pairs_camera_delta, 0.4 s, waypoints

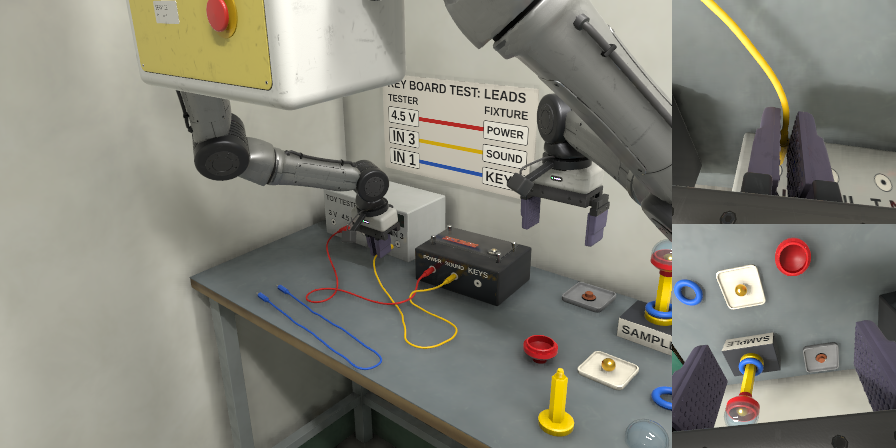R 350 4 970, 7 92 39, -69 -24 68, 94. L 100 55 1405, 19 85 49, -69 -24 68, 10. Camera 655, -7 -92 -39

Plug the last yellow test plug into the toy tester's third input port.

L: position x=+6 y=+0 z=+5 grip=-10
